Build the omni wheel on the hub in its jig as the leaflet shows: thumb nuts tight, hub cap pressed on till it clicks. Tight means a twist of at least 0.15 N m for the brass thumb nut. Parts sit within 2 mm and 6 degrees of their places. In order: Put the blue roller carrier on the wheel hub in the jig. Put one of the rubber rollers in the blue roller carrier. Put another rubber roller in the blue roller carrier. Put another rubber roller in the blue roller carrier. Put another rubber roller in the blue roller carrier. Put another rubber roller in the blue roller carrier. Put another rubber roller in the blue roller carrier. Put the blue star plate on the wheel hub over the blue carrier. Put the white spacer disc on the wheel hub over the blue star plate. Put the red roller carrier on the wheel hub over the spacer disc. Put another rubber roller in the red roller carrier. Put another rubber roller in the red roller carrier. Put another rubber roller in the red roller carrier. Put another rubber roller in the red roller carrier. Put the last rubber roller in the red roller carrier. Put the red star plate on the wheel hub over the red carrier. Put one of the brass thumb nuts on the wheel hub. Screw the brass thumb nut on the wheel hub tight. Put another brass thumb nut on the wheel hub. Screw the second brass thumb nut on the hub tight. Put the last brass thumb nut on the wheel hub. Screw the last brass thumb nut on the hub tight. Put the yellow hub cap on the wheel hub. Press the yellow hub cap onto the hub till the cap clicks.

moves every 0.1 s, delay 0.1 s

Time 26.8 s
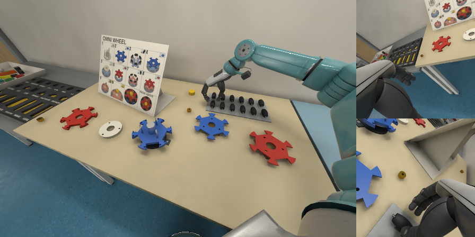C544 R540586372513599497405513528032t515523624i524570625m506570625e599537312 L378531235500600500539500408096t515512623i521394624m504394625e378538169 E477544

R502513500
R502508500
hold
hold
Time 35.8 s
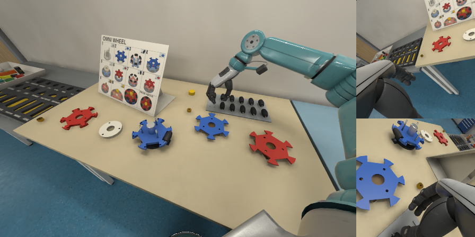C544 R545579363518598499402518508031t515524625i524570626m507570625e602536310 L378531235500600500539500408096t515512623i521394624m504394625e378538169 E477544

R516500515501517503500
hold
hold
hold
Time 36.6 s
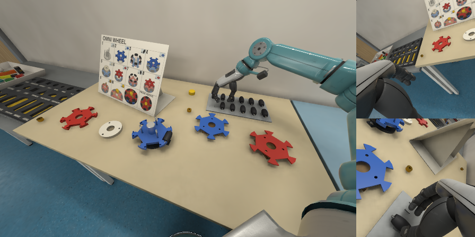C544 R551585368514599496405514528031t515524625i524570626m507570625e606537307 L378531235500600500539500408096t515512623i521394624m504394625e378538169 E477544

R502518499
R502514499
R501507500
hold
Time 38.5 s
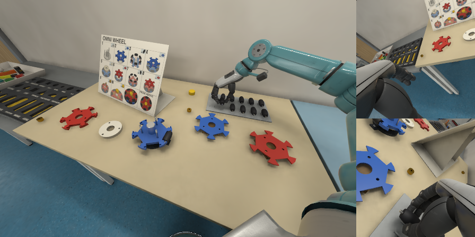C544 R548583367510599497403510523019t515529625i524563626m507564626e606538307 L378531235500600500539500408096t515512623i521394624m504394625e378538169 E477544

R458494477499481515500e495500504
R457497476498480517500
R457498477496479518500
R456498478494478518500t502506499i499497499m499498499
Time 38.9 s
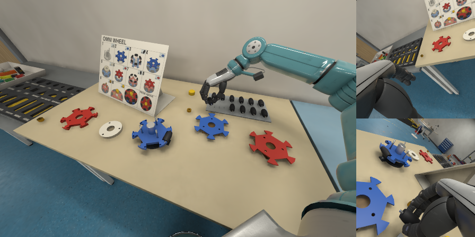C544 R531578358490599496401490498019t515529625i524563626m507564626e604539309 L378531235500600500539500408096t515512623i521394624m504394625e378538169 E477544

R456498478493478518500
R455499478492478517500
R455499478491479516500
R455498478490480514500e459523519
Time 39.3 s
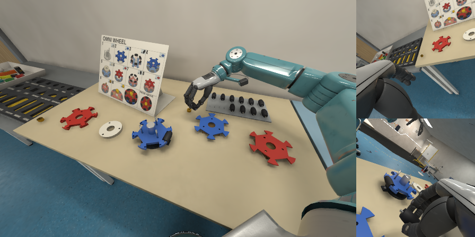C544 R512577348469593480412465470019t516529625i524563626m506564626e594544316 L378531235500600500539500408096t515512623i521394624m504394625e378538169 E477544

R456501478490482512500e456530515
R459507478491484509500e456535510
R467512480494489507500e466531505
R477516484497495503500
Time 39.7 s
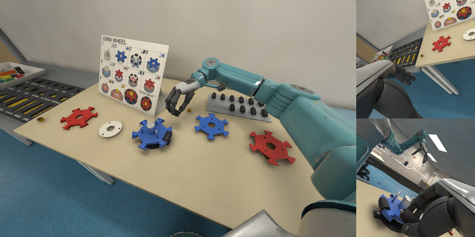C544 R493578338462583459430445455019t516529625i524563626m506564626e576556322 L378531235500600500539500408096t515512623i521394624m504394625e378538169 E477544

R488514489499499501500
R495508495
R499502499
hold
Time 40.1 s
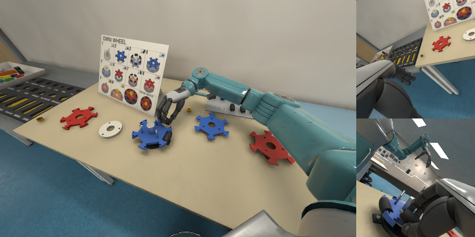C544 R487582332462580454434442453019t516529625i524563626m506564626e571562322 L378531235500600500539500408096t515512623i521394624m504394625e378538169 E477544

Rt500505499
R500500500
R500502500501500501500
R499505500
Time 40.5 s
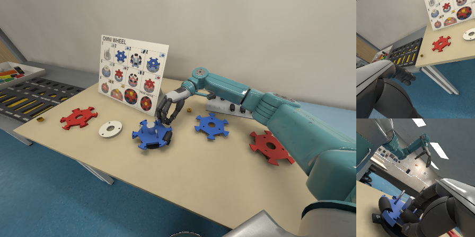C544 R487583333462580455434442453019t516529625i524563626m506564626e572562322 L378531235500600500539500408096t515512623i521394624m504394625e378538169 E477544

R500506500
R500505500
R499503501
R499501501501500501500
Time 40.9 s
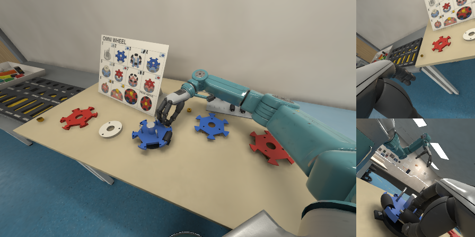C544 R487584333461580455434442453019t515529625i524563626m506564626e572563322 L378531235500600500539500408096t515512623i521394624m504394625e378538169 E477544

R500501500506500505500
R502503499509500508500
R502505498507500506500
R501506499
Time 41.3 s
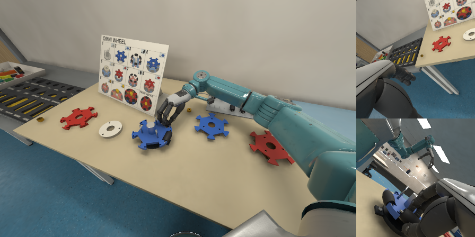C544 R486586333455581462438441448019t515529625i524563626m506564626e573564321 L378531235500600500539500408096t515512623i521394624m504394625e378538169 E477544

hold
R500501500
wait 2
Rt500503499i500498499m500499499
R501499500t500501500i500500501m500499500
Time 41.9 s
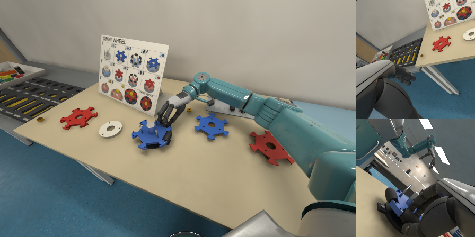C544 R487587333454581463439441447019t515529625i524563626m506564626e574565320 L378531235500600500539500408096t515512623i521394624m504394625e378538169 E477544

Rt500499500i500501500m500501500
R501497501t500498500i500502500m500502500
R503494503t500498500i500502499m500503500
R505491504t500497500i500503500m500503500
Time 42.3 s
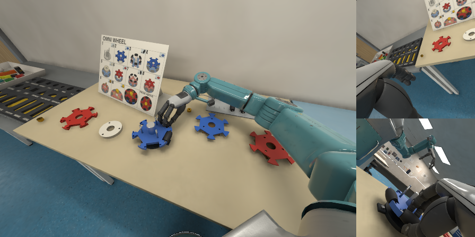C544 R487586333454581463439441447022t515527625i524564626m506565626e574565320 L378531235500600500539500408096t515512623i521394624m504394625e378538169 E477544

R508487506t500496500i500506500m500505500
R511484508501500500500i500505500
R521484511503504499500t500499500i500503500m500502500e519486497
R532486513506510497500
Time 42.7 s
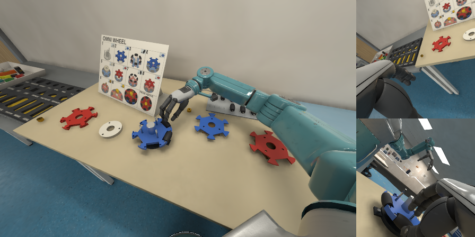C544 R490581335454581463439441447031t515524625i524570626m506570626e576562321 L378531235500600500539500408096t515512623i521394624m504394625e378538169 E477544

R545492515510517494500
R553498515513522492500
R556501515514526489500
R555500514513528488500
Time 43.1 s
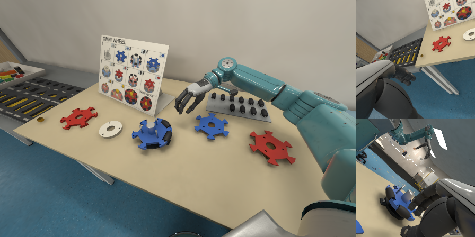C544 R507578342455588484424453455032t515524625i524571626m506570626e595556314 L378531235500600500539500408096t515512623i521394624m504394625e378538169 E477544

R553501514512528486500
R551501515512528485500
R551501516511528484500
R551502516509527484500
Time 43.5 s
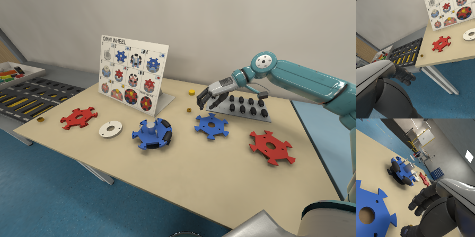C544 R530579350473595517404476484031t515524625i524570626m506570626e614547298 L378531235500600500539500408096t515512623i521394624m504394625e378538169 E477544

R551502517506525484500
R548502516504522486500
R541502514503517489500
R532502511502512492500
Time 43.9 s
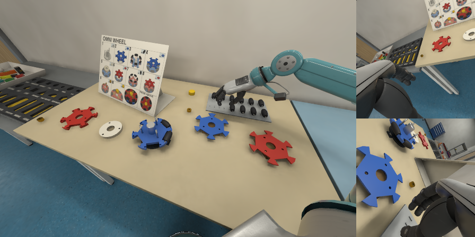C544 R552580357503595531402498518031t515524625i524570626m506570626e622542288 L378531235500600500539500408096t515512623i521394624m504394625e378538169 E477544

R518501507501506495500
hold
hold
hold
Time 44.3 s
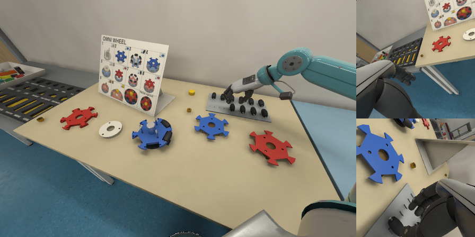C544 R561580360514594531404505529031t515524625i524570626m506570626e623541286 L378531235500600500539500408096t515512623i521394624m504394625e378538169 E477544

R502509503500501500500
R504519506
R504523507
R503521507
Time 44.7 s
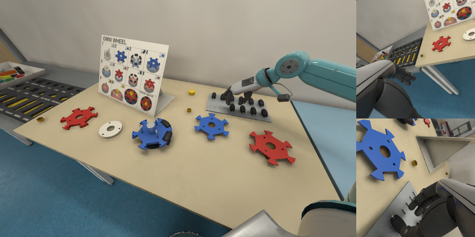C544 R562584362514594531405505530031t515524625i524570626m506570626e623541286 L378531235500600500539500408096t515512623i521394624m504394625e378538169 E477544

R502517505
R502513504
R501507502
hold
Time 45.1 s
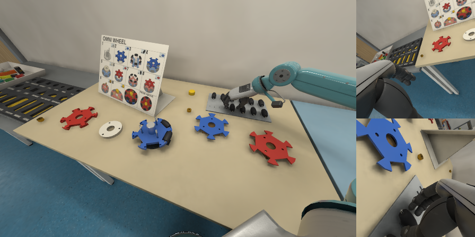C544 R563591364514594531405505530031t515524625i524570626m506570626e622542287 L378531235500600500539500408096t515512623i521394624m504394625e378538169 E477544

hold
Ri499500500
hold
hold
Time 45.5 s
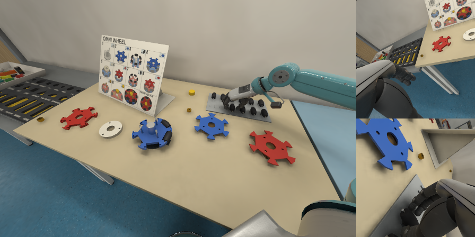C544 R563592364514594531405504530031t515524625i524570626m506570626e622542287 L378531235500600500539500408096t515512623i521394624m504394625e378538169 E477544

hold
Ri500500499
hold
hold
hold
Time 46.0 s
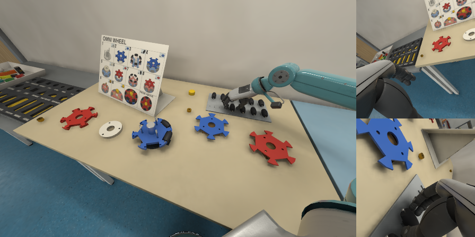C544 R563592364514594531405505530031t515524625i523570625m506570626e622542287 L378531235500600500539500408096t515512623i521394624m504394625e378538169 E477544

R500500500i501500501
hold
hold
hold
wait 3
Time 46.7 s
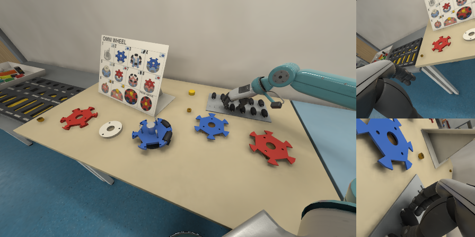C544 R563592364514594531405504530031t515524625i524570626m506570626e622542287 L378531235500600500539500408096t515512623i521394624m504394625e378538169 E477544

hold
hold
hold
Rt500503500i500498500m500498500
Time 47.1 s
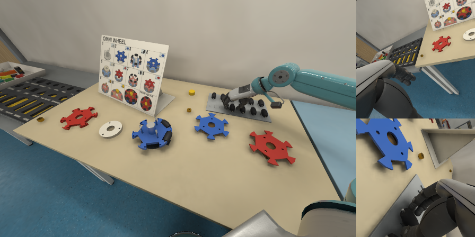C544 R563592364514594531405504530031t515524625i524570626m506570626e622542287 L378531235500600500539500408096t515512623i521394624m504394625e378538169 E477544

Rt500507500i500494500m500494500
hold
Rt500506500i500494500m500494500
Rt500502499i500499499m500499499
Rt500505498i499498499m500498499
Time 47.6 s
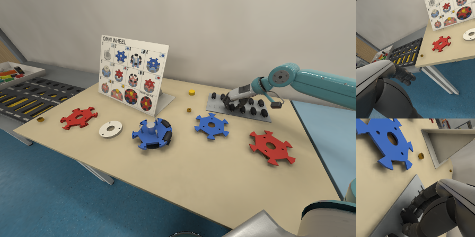C544 R563592364514594531405504530020t515529625i524564626m506564626e622542287 L378531235500600500539500408096t515512623i521394624m504394625e378538169 E477544

hold
R498493497t500506498i500496499m500497499
R496483494t500504499
R488475487500503498500
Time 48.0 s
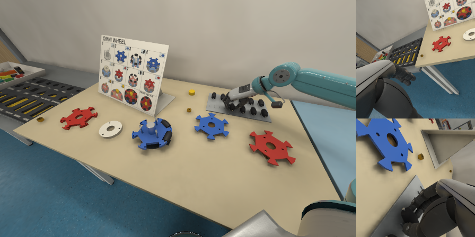C544 R563590363514594531405505530019t515530624i524564625m506564625e622542287 L378531235500600500539500408096t515512623i521394624m504394625e378538169 E477544

R479472479499506497500
R469478474499509495500i499498500
R462486471498511494500
R458493470498513494500t501505499e480506531
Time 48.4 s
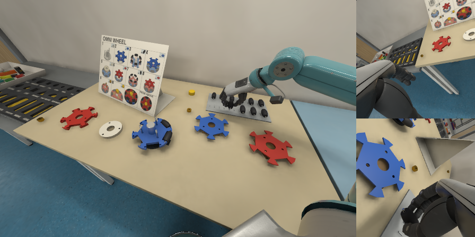C544 R553580354522593529408510539019t515530624i524564625m506564625e621542288 L378531235500600500539500408096t515512623i521394624m504394625e378538169 E477544

R457496471498515494500i500497499
R457497472498516493500
R455498474496516493500
R453496480496517493500
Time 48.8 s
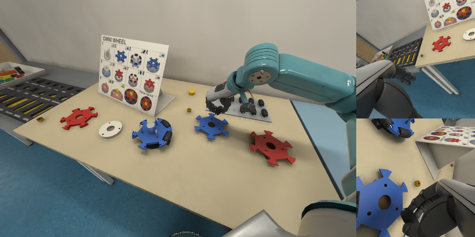C544 R536578342536591520420520556019t515530624i524564625m506564625e610545303 L378531235500600500539500408096t515512623i521394624m504394625e378538169 E477544

R450494486495517492500e428494546
R449492494495517492500e427479536
R448491500495517493500e430468525
R448491505495518493500e432463515
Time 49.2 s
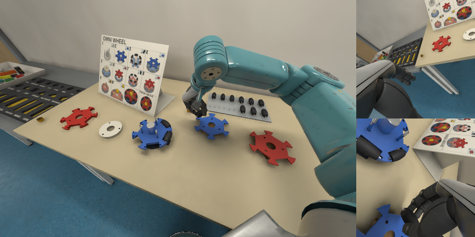C544 R519576336548588505436531570019t515530624i524564625m506564625e582542322 L378531235500600500539500408096t515512623i521394624m504394625e378538169 E477544

R449491508494517493500e434461506
R449490509494517494500e435463498
R450490509495516495500e436468491
R450492509495516496500e434475485
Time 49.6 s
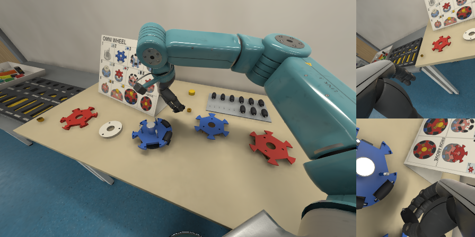C544 R498572338556582485459543581019t515530624i524564625m506564625e554527325 L378531235500600500539500408096t515512623i521394624m504394625e378538169 E477544

R450494510495515496500
R456498509496512497500
R464503507497509498500
R470505506497507499500
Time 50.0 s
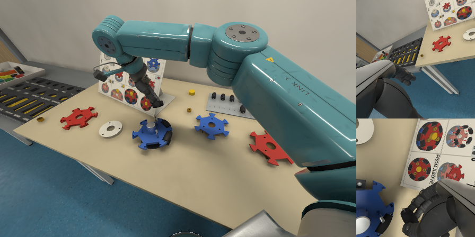C544 R476569341556576466482551584019t515530624i524564625m506564625e526522317 L378531235500600500539500408096t515512623i521394624m504394625e378538169 E477544

R476512503497507499500
R486527498497508498500
R498535495497507498500
R507530493
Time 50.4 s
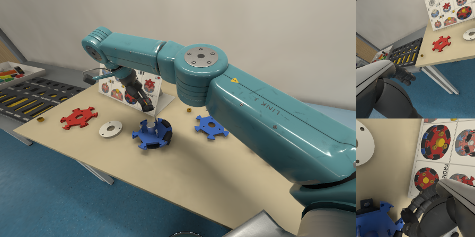C544 R468576341553572456493556583019t515530624i524564625m506564625e508529308 L378531235500600500539500408096t515512623i521394624m504394625e378538169 E477544

R509518492
R506508495
hold
hold
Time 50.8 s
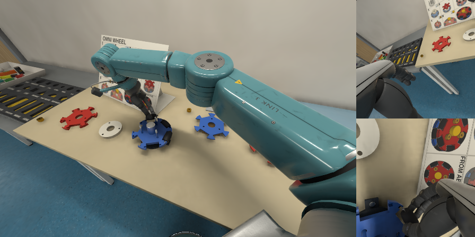C544 R470583339553572455495556583019t515530624i524564625m506564625e513532313 L378531235500600500539500408096t515512623i521394624m504394625e378538169 E477544

hold
R500502499500499501500
R500504498499498501500
R500504498499499501500
R500504500
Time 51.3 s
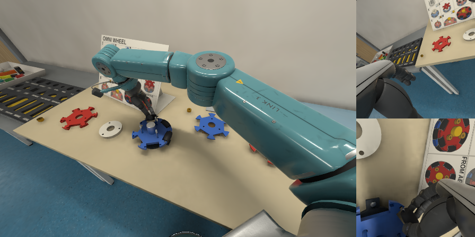C544 R470584338553572455493557582019t515530624i524564625m506564625e514533314 L378531235500600500539500408096t515512623i521394624m504394625e378538169 E477544

R499503500
R499502500500500501500
R500502500499500507500
R502502501498500512500
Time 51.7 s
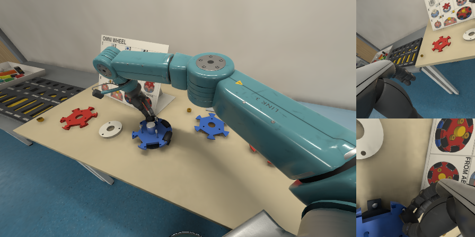C544 R470585338552572455492557582019t515530624i524564625m506564625e515533314 L378531235500600500539500408096t515512623i521394624m504394625e378538169 E477544

R503503501498500510500
R502505500
hold
hold
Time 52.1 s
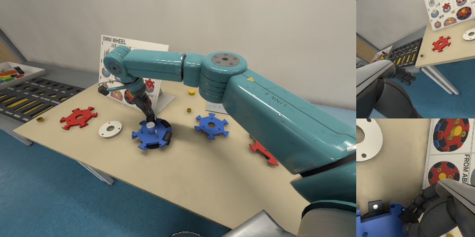C544 R470587338543577453485557581019t515530624i524564625m506564625e522534318 L378531235500600500539500408096t515512623i521394624m504394625e378538169 E477544

hold
hold
hold
Rt500502500i500499500m500499500
R499499500t500501500i500499500m500499500
